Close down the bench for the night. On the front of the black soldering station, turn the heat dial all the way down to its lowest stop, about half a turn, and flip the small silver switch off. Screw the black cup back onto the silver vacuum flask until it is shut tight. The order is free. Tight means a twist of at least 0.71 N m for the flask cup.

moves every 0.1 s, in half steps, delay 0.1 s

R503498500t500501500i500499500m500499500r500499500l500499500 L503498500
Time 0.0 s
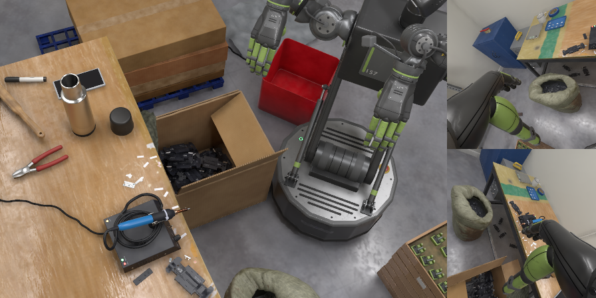C560 R545797495501600501465501407096t515488623i521606624m504606625r487607622l472604602e526785578 L604778431500600500536500593096t515512623i521394624m504394625r487393622l472396602e685753444

R499498494498500499500t500504501i500495501m500495500r500495500l500497502
R494496488495498496500i500495501
R486494479492498494500t500505501m500499500r500496500l500497502
R476490466489496489500t500502500m500498500
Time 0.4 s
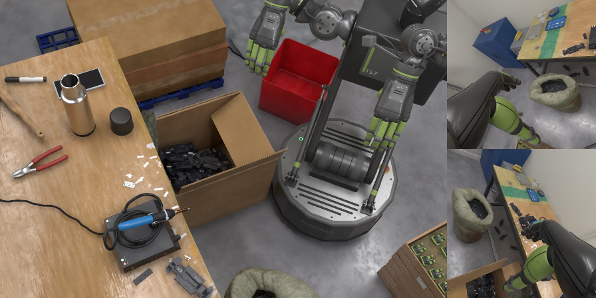C560 R544797493503600498465499406095t515491624i521601625m504602625r488602622l472602604e525787577 L604778431501600500536500593096t515512623i521394624m504394625r487393622l472396602e685753444

R467488451483494482500t500501500
R455488440477494477500
R443494443476498472500
R432502450480506464500
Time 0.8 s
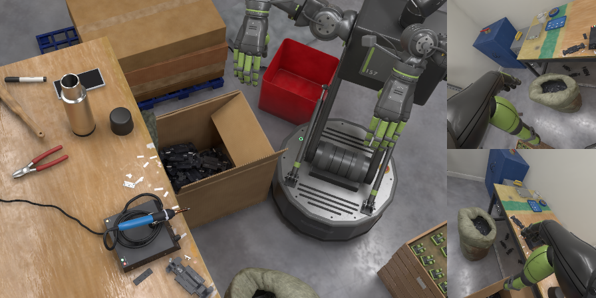C560 R536795482518597485468491406092t515493624i521600625m504601625r488601622l472600605e520794572 L604778431501600500536500593096t515512623i521394624m504394625r487393622l472396602e685753444

R424512464486512459500e472610422
R418522479494518452500e482604428
R413534498502526446500e497588452
R409544516508532441500e504566475
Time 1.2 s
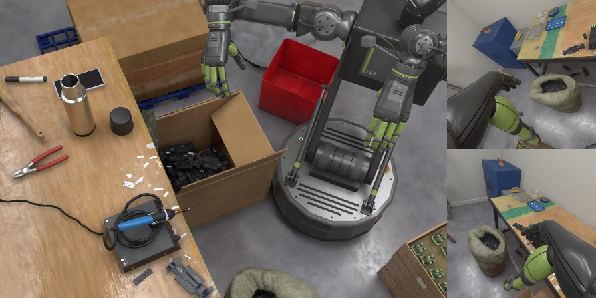C560 R519799474548584473455497411092t515493624i521600625m504600625r488601622l472600605e514816558 L603778431501600500536500593096t515512623i521394624m504394625r487393622l472396602e685754444

R408550527511534440500
R410552531510536445500
R416550533507542455500
R421550537505548468500e517540521
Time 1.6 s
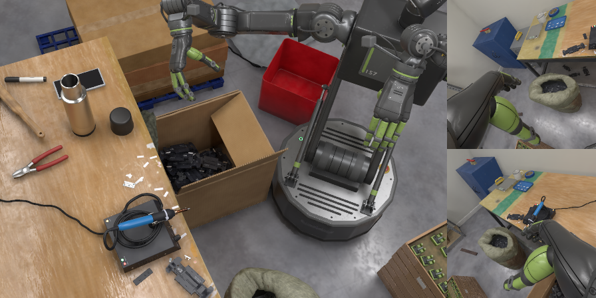C560 R499810479571559461438526426092t515493624i521600625m504600625r488601622l472600605e516829553 L603778431501600500536500593096t515512623i521394624m504394625r487393622l472396602e685754444

R430548542501556483500e524548531
R436546547498562496500
R442546549497566508500
R445546551497570518500
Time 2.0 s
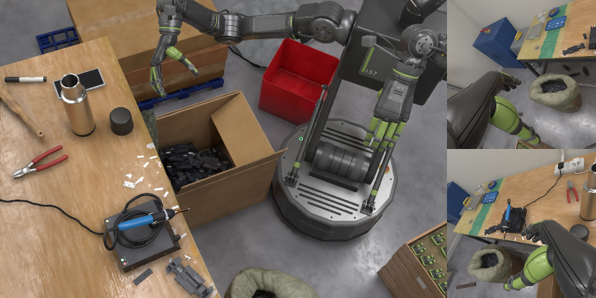C560 R483821487554551433416534458092t515493624i521600625m504600625r488601622l472600605e521841558 L604778431501600500536500593096t515512623i521394624m504394625r487393622l472396602e686753444

R448546551497574523500
R448546551497576523500
R449546549494574524500e563576493
R449546546494574524500e563570483
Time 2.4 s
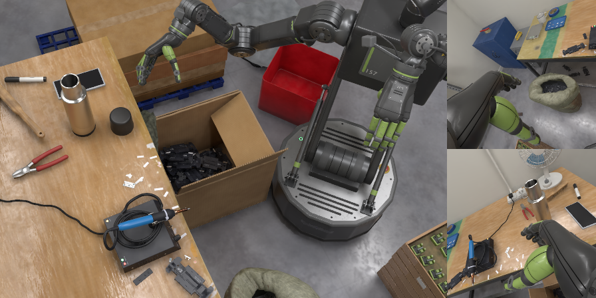C560 R468833498502554416402519510092t515493624i521600625m504600625r488601622l472600605e533859560 L604778431501600500536500593096t515512623i521394624m504394625r487393622l472396602e685753444

R450546542496572522500e558560477
R455542538497566520500
R463534532497558520500
R468526525498548516500
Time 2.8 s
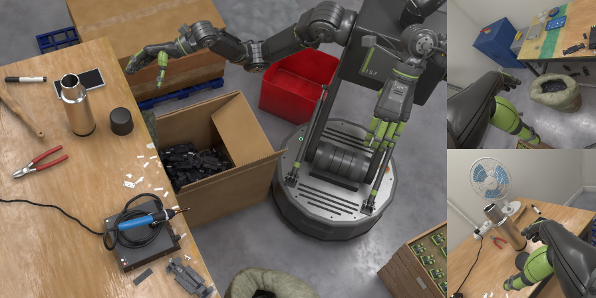C560 R456843507453548426418505556092t515493624i521600625m504600625r488601622l472600605e546872555 L604778431501600500536500593096t515512623i521394624m504394625r487393622l472396602e685754444

R477518517499534512500
R487508510498522509500
R494502505499512504500
R498498503
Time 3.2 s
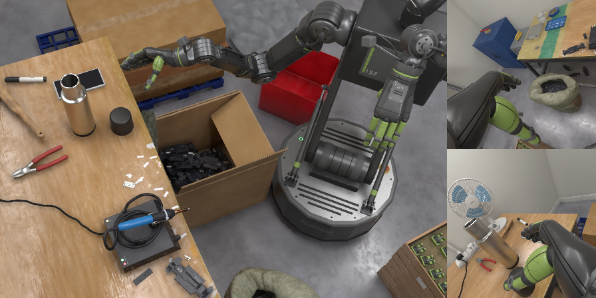C560 R451847511434543438432500573092t515493624i521600625m504600625r488601622l472600605e551877547 L604778431501600500536500593096t515512623i521394624m504394625r487393622l472396602e685753444

hold
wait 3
R504496501
R504494501
R504494501
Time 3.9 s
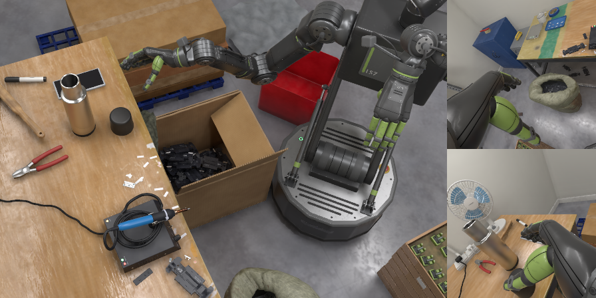C560 R450847511433542439433500574092t515493624i521600625m504600625r488601622l472600605e551877547 L604778431501600500536500593096t515512623i521394624m504394625r487393622l472396602e685753444

hold
hold
hold
R503500500 L503502500
R503510500e500514503 L503514500e497514500
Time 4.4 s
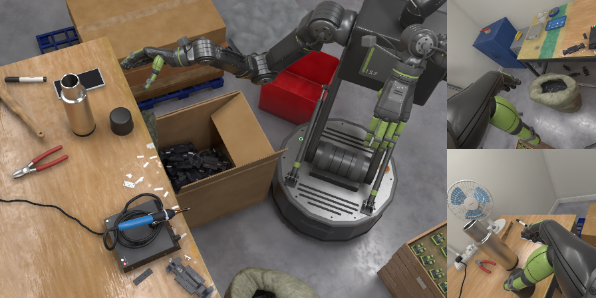C560 R451847511433542439433500574092t515493624i521600625m504600625r488601622l472600605e551877547 L604778431501600500536500593096t515512623i521394624m504394625r487393622l472396602e685753444

R503526500e499530504 L503528500e497530500
R502540501e502540501 L502540501e497540500
R502548501e507544501 L502548501e500544497
R502544501e504542501 L504546501e500542497
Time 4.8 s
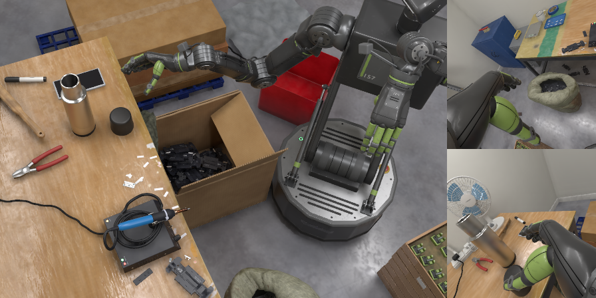C560 R451854511433542439433500574092t515493624i521600625m504600625r488601622l472600605e552883547 L603786431501600500536500593096t515512623i521394624m504394625r487393622l472396602e685759444

R503536500e500540500 L504538501e500538500
R503534500e500540500 L503536500e499538502
R501538498e500540500 L502538501e497540500
R500538500e500540500 L502538501e497540500
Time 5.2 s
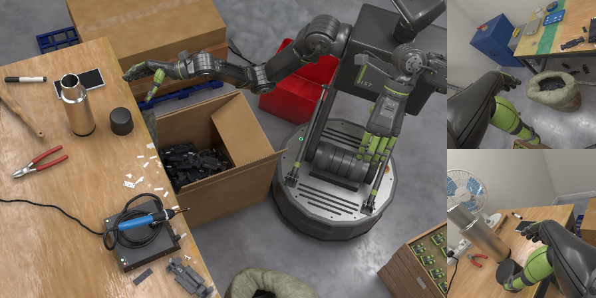C560 R451864511433542439433500574092t515493624i521600625m504600625r488601622l472600605e552892547 L604795431500600500536500593096t515512623i521394624m504394625r487393622l472396602e686768444

R502536501e500540500 L503538500e497538500
R503534500e500540500 L503536500e499538502
R503526500e494536501 L503528500e496536505
R503512500e492524501 L503514500e495524506
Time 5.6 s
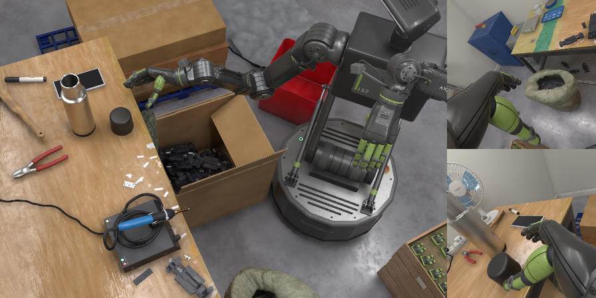C560 R451872511433542439433500574092t515493624i521600625m504600625r488601622l472600605e552901547 L604804431501600500536500593096t515512623i521394624m504394625r487393622l472396602e686777444

hold
hold
hold
R500500500
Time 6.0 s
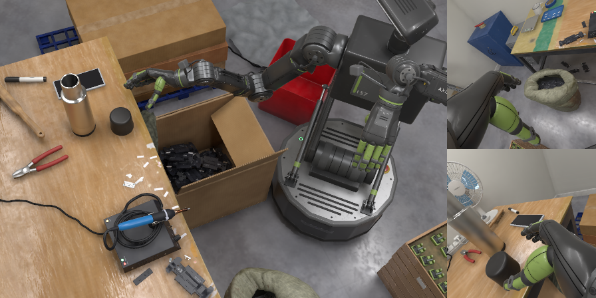C560 R451873511433542439433500574092t515493624i521600625m504600625r488601622l472600605e551904547 L604805432501600500536500593096t515512623i521394624m504394625r487393622l472396602e685780444

Rt500502500i500499500m500499500r500499500l500499500
R496502495r500498500
R491508485i500499500
R484518472m500499500l501499501
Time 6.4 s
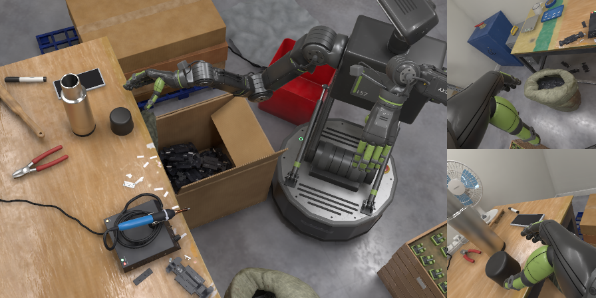C560 R450874510433542439433500574089t515495624i521599625m504600625r488600622l472599605e551904547 L604805432501600500536500593096t515512623i521394624m504394625r487393622l472396602e685780444

R475530460499498502500
R469532455
R469526458l500501500e486492476
R471518465
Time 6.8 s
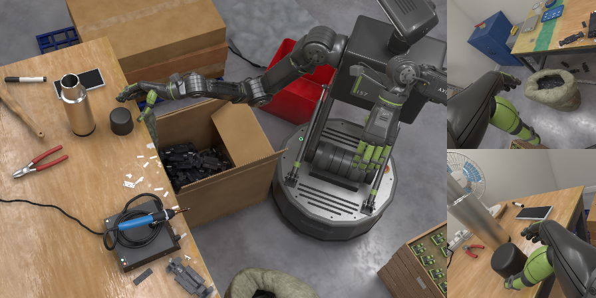C560 R444881502434542438432500573089t515495624i521599625m504599625r488599622l473598606e550903542 L604805431501600500536500593096t515512623i521394624m504394625r487393622l472396602e685780444

R474512472
R479506478
R485504486
R493500492
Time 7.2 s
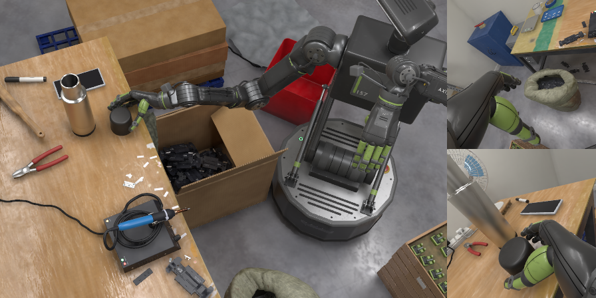C560 R438883496433542438432500573089t515495624i521599625m504599625r488599622l473598606e547901537 L604805431501600500536500593096t515512623i521394624m504394625r487393622l472396602e685780444

R500498497
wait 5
R503498500
hold
hold
R500498500t500502500i500499500m500499500r500499500l499499501
Rt500506500i500495500m500495500r500495500l500495502
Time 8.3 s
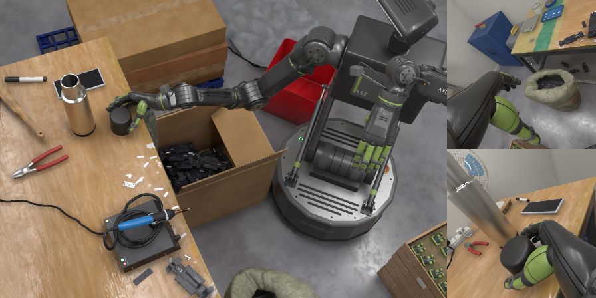C560 R437884495433542438432500573089t515495624i521599625m504599625r488599622l473598606e546901536 L604805431501600500536500593096t515512623i521394624m504394625r487393622l472396602e685780444

Rt500506500l500496502
Rt500506500i500495500m500495500r500495500l500498501
Rt500506500i500495500m500495500r500495500l500492502
Rt500506500i500495500m500495500r500495500l500496501
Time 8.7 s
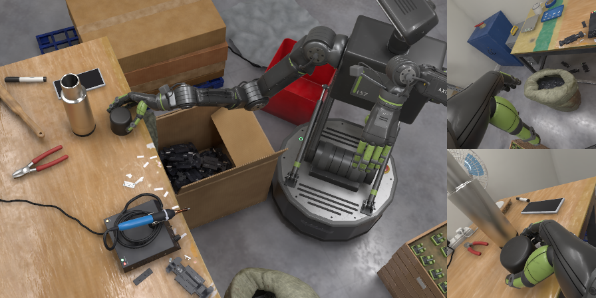C560 R437884495433542438432500573077t515501624i521594625m504594625r488594622l473594607e546901536 L604805431501600500536500593096t515512623i521394624m504394625r487393622l472396602e685780444

Rt500506500i500495500m500495500r500495500l500496501
Rt500501500i500495500m500495500r500495500l500495500
Rt500502500i500499500m500499500r500495500l500498500
Rt500510500i500497500m500499500
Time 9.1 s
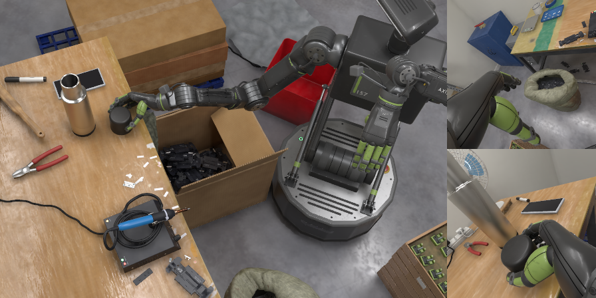C560 R437884495433542438432500573069t515504624i521588625m504589625r488588622l473585609e546901536 L604805431501600500536500593096t515512623i521394624m504394625r487393622l472396602e685780444

Rt500518500i500495501m500498500r500499500
Rt500521499i500493500m500496500
Rt500519499i500492500r500498500
R503490500i500490500m500494500l500499500
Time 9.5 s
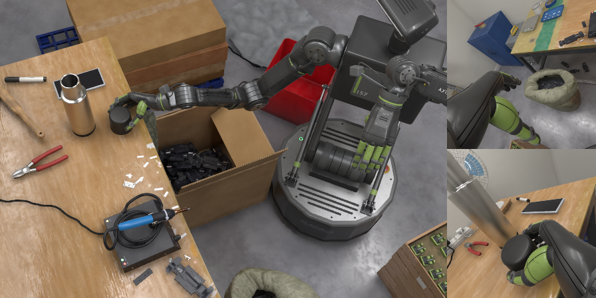C560 R437884495433542438432500573066t516507624i521588626m504590625r487589622l472587609e546901536 L604805431501600500536500593096t515512623i521394624m504394625r487393622l472396602e685780444

R503478500
R500456500
R499432502m500494499e468476498
R496414502e457466497
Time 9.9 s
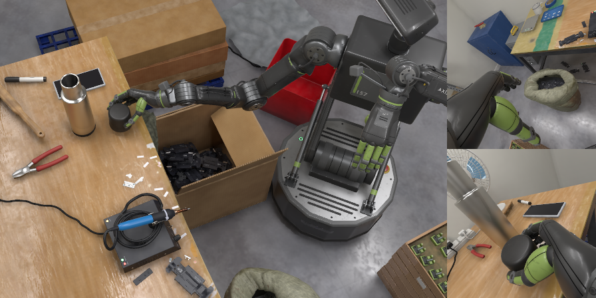C560 R437878495433542438432500573066t515507624i521588626m504590626r487588622l472585609e544900535 L604805431501600500536500593096t515512623i521394624m504394625r487393622l472396602e685780444

R493404499e452456490
R488402499
R487400500501498498500
R489400501
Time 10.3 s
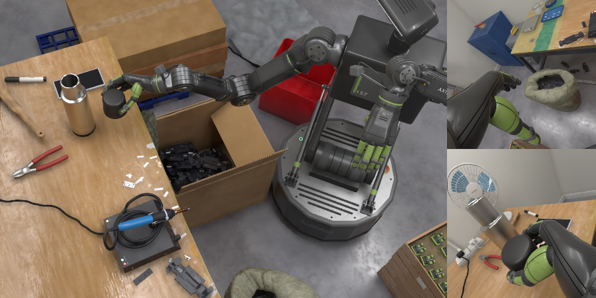C560 R434857495434542438432500573066t516507624i521588626m504589625r487588622l472585609e534890533 L604805431501600500536500593096t515512623i521394624m504394625r487393622l472396602e685780444

R490398500
R488400499e455432490
R487402500e458428493
R486402502e463426489 L502498501
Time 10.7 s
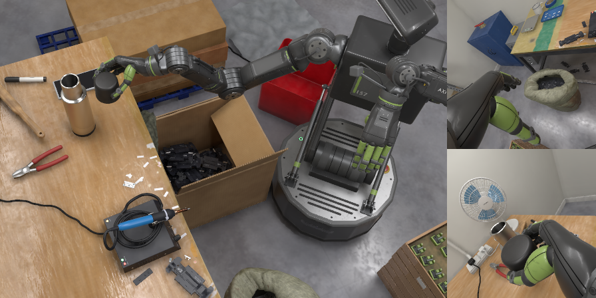C560 R431836494434543438431500573066t516507624i521588626m504589625r487588622l472585609e524876530 L604805431501600500536500593096t515512623i521394624m504394625r487393622l472396602e685780444

R483406502e469424488
R473424499e475428490
R456448498498500499500
R441472497
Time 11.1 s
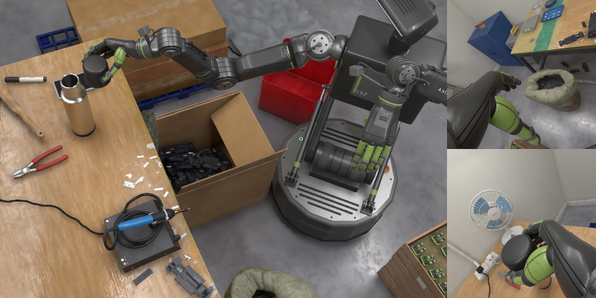C560 R425818494434543438431500573066t516507624i521588626m504589625r487588622l472585609e517859528 L603805431501600500536500593096t515512623i521394624m504394625r487393622l472396602e685780444

R435488495
R438500495
R450506496
R465508496
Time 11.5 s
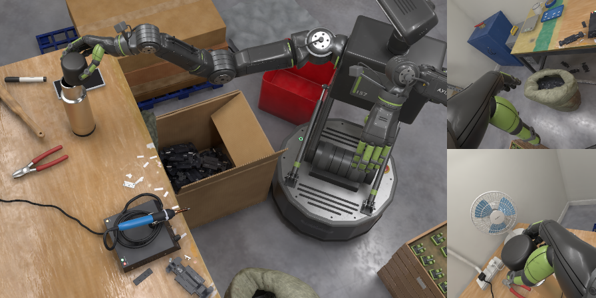C560 R411816493435543438431500573066t516507624i521588626m504589625r487588622l472585609e514847524 L603805431501600500536500593096t515512623i521394624m504394625r487393622l472396602e685780444

R480506497t499519499i499491500
R491502498
hold
hold
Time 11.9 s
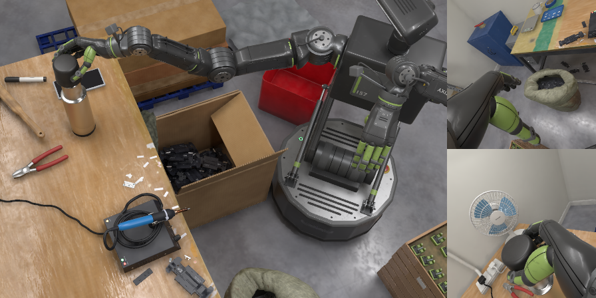C560 R406818493434543438431500573066t515507625i520588626m504589625r487588622l472585609e514843523 L603805431501600500536500593096t515512623i521394624m504394625r487393622l472396602e685780444

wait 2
R504498498
R505502494
R506508492
R506512495
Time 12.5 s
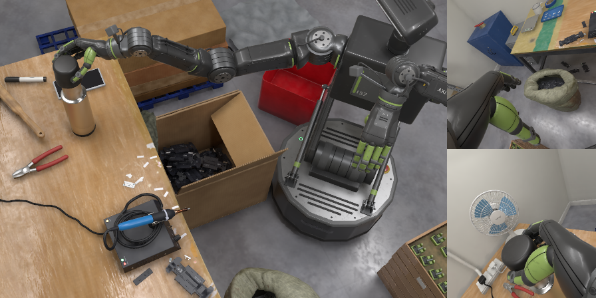C560 R406818492434543438431500573066t515507625i520588626m504589625r487588622l472585609e514843523 L603805431501600500536500593096t515512623i521394624m504394625r487393622l472396602e685780444

R504518498
R503522500
R503530500
R504534501
